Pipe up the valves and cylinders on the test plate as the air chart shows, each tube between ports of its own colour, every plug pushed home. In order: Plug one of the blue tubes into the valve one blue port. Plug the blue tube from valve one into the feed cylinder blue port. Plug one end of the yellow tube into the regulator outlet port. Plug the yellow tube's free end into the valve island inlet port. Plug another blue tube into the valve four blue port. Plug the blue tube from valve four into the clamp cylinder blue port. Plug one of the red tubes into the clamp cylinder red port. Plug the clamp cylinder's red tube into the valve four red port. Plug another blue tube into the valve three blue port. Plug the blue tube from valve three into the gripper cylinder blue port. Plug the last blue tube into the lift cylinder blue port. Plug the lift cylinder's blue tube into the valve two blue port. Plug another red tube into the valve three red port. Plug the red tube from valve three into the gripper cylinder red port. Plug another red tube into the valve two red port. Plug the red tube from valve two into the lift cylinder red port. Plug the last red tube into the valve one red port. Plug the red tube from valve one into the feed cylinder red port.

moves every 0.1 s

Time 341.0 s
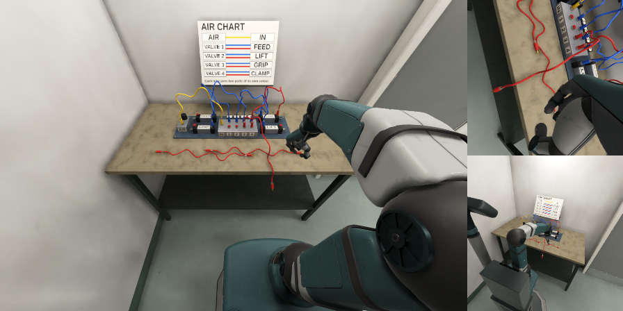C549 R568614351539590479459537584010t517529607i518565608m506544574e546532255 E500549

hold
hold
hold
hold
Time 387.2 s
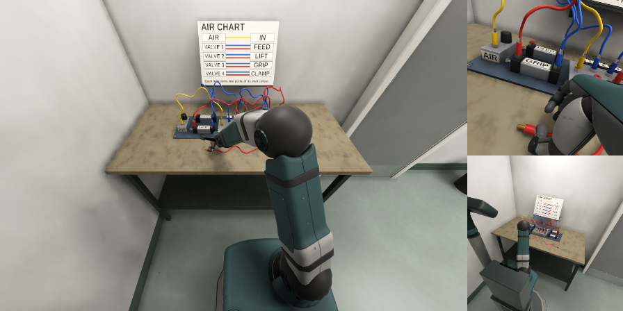C548 R473649397452588506512499599012t517528606i518566607m506543574e526547305 E500549

R500500500
hold
R500503500
R498510499
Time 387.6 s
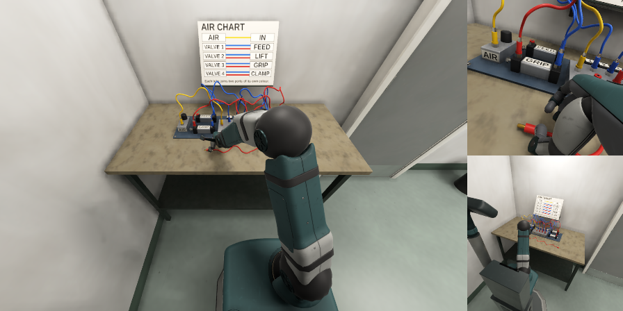C548 R473649397452588506512499599012t517528606i518566607m506543574e526547305 E500549

R497515499
R497517499500499500500
R498515499
R498511499
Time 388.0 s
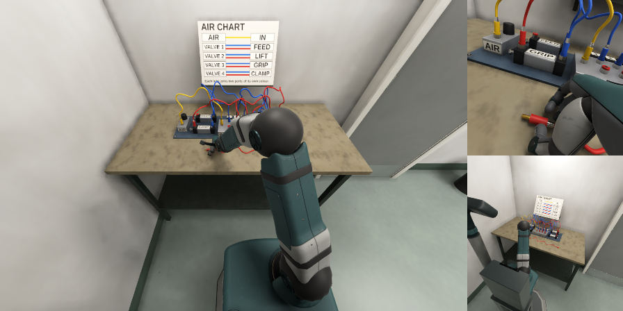C548 R471655397452588506511499599012t517528606i518566607m506543574e524549308 E500549

R499507500
hold
R500502500
hold
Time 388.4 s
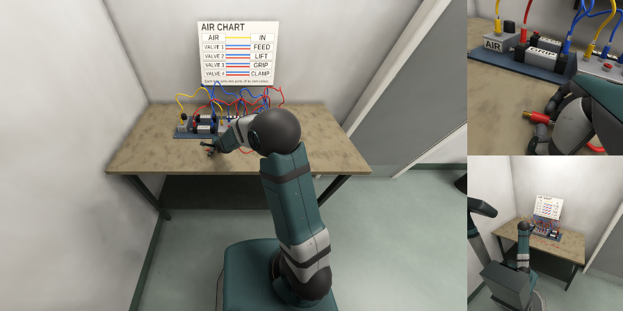C548 R471657397452588506511499599012t518528606i518566607m506543574e524550309 E500549

Rm501501500
Rt500501500i500499500
Rt500505500i500495500
hold
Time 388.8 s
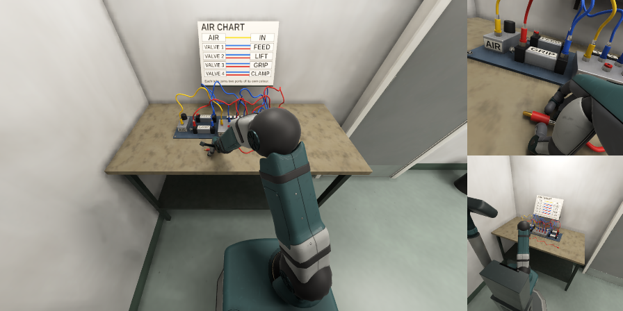C548 R471657397452588506511499599010t518529606i518565607m507544574e524550309 E500549

Ri501495501
Ri501496501
Rt499496500i500495500
Ri500495500
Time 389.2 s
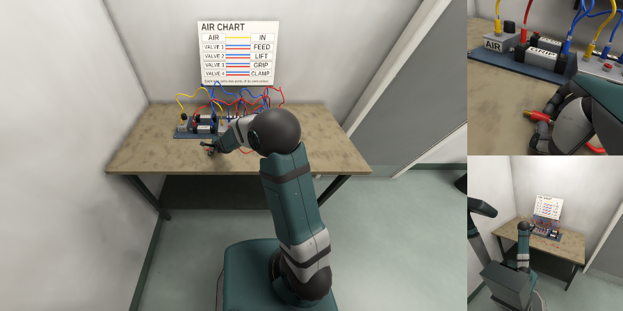C548 R471657397452588506511499599005t518531606i518558608m507544574e524550309 E500549

Ri500495500
Rt501505499i501496498m499499500
Rt501515495i502490493m499499497
Rt502523489i504483487
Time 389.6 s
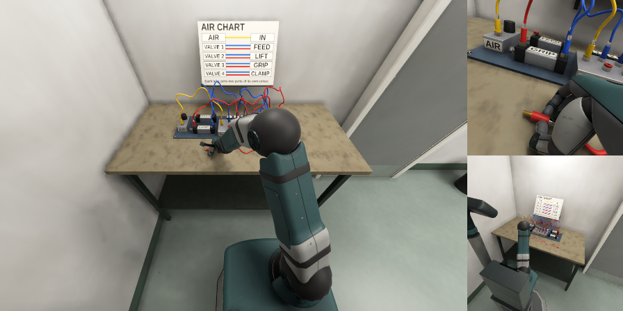C548 R471657397452588506511499599002t518532605i519555607m506543573e524550309 E500549

Rt502523488i504482487m500500497
Rt502522487i504481487m500500497
Rm500500497
Rm500500497
